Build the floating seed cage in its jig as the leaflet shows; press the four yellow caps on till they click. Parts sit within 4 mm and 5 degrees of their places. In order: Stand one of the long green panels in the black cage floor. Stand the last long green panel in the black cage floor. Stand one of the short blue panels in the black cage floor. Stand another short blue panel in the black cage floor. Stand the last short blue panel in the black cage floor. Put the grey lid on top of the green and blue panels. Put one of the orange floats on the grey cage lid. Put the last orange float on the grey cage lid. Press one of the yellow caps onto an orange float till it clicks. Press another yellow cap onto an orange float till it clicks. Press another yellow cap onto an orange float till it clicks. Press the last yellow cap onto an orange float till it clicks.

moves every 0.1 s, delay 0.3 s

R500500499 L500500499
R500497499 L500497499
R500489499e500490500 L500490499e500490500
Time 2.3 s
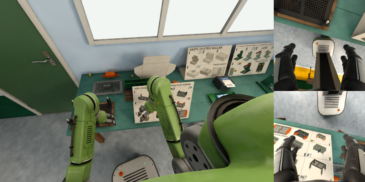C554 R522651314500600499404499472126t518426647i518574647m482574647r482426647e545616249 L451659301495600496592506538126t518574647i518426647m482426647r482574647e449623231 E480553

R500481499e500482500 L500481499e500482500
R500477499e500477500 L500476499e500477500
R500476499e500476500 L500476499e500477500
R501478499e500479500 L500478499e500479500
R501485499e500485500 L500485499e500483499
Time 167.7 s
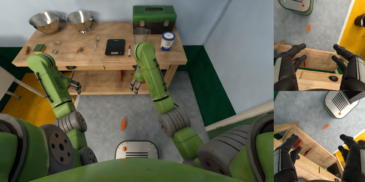C561 R508645338500600499425499434113t519436647i518564647m482564647r482436647e535610275 L395652339506600503402506480074t519545647i518455647m482455647r482545647e433616272 E500560

R502503498e500504500 L501503498e500504500
R502507498e500508501 L502506498e500508501
R501510499e500511501 L501509499e500511501
R501513500e499514501 L501513499e500514501
R501517500e500517501 L501517499e500517501
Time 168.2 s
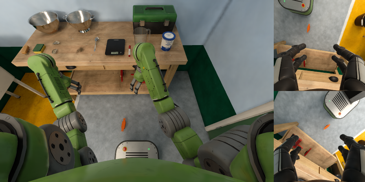C561 R509645338500600499425499434113t519436647i518564647m482564647r482436647e536611275 L395653338506600503402507480074t519545647i518455647m482455647r482545647e433616272 E500560

R501520499e500520501 L501520499e500520501
R501522498e500523500 L501522499e500522501
R501525498e500525501 L501524499e500524501
R501525499e500525501 L501524499e500524501
R501523499e500523501 L501522499e500524501
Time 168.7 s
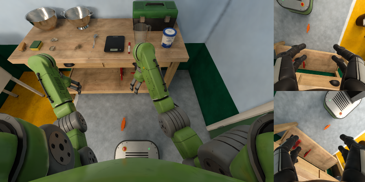C561 R509646338500600499425499434113t519436647i518564647m482564647r482436647e536610275 L395653338506600503402507480074t519545647i518455647m482455647r482545647e434615272 E500560

R500521499e500522501 L501521499e500523501
R500522499e500523501 L500522499e500523501
R501522499e500523501 L500522499e500522501
R501521499e500522501 L501520499e500521501
R501521499e500522501 L501520499e500522501
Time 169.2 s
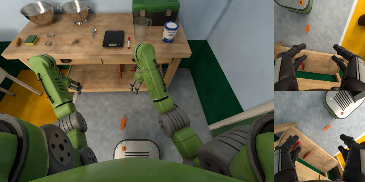C561 R508646338500600499425499434113t519436647i518564647m482564647r482436647e536610275 L395654338506600503402507480074t519545647i518455647m482455647r482545647e434616272 E500560

R501521499e500522501 L501521499e500523501
R501521499e500522501 L501521500e500522501
R501521499e500521501 L501520500e500521501
R501519499e500520501 L501519499e500520501
R501519499e500520501 L500518499e500520500
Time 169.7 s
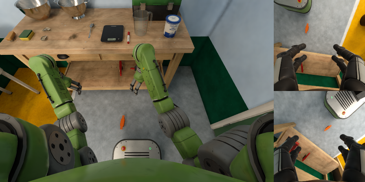C561 R509646338500600499425499434113t519436647i518564647m482564647r482436647e536612275 L395654338506600503402507480074t519545647i518455647m482455647r482545647e433617272 E500560

R501521499e500522501 L500520499e500521500
R501521500e500521501 L501521499e500521501
R501519500e500520501 L501520499e500521501
R500519499e500520501 L501519499e500520501
R500519499e500520501 L501518499e500520501
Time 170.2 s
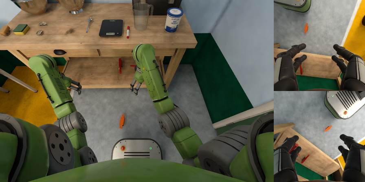C561 R509647338500600499425499434113t519436647i518564647m482564647r482436647e536611275 L395654338506600503402507480074t519545647i518455647m482455647r482545647e433616272 E500560

R501519499e500520501 L501518499e500520501
R501519499e500520501 L501519499e500520501
R501519499e500520501 L501519499e500519501
R501519499e500519501 L500518499e500519501
R501518499e500519501 L500518500e500519501
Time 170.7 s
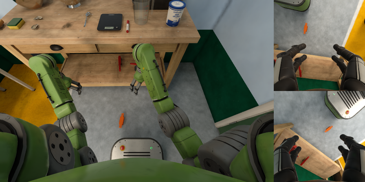C561 R509646338500600499425499434113t519436647i518564647m482564647r482436647e536612275 L395654338506600503402507480074t519545647i518455647m482455647r482545647e433617272 E500560

R501518499e500519501 L501518500e500519501
R501518499e500519501 L501518499e500519501
R501520499e500520501 L501519499e500520500
R500521499e500521501 L501520499e500521500
R500520500e500521501 L501520499e500521501
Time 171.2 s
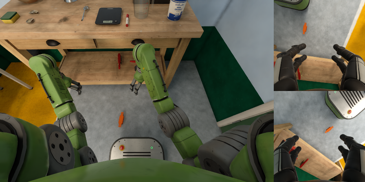C561 R509646338500600499425499434113t519436647i518564647m482564647r482436647e536612275 L395654339506600503402507480074t519545647i518455647m482455647r482545647e433617272 E500560

R501519500e500520501 L500519499e500520501
R501519499e500519500 L500518499e500519501
R501518499e500519500 L501518499e500519501
R500517499e500519501 L501517500e500519501
R501518499e500519501 L501517500e500519501
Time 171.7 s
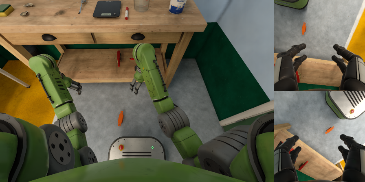C561 R509647338500600499425499434113t519436647i518564647m482564647r482436647e536612275 L395654338506600503402507480074t519545647i518455647m482455647r482545647e433617272 E500560

R501518499e500518500 L500517499e500518501
R501517499e500517501 L500517499e500518500
R500517500e500518501 L501517499e500518500
R500518500e500518501 L501517500e500518501
R501517499e500518501 L501517500e500517501
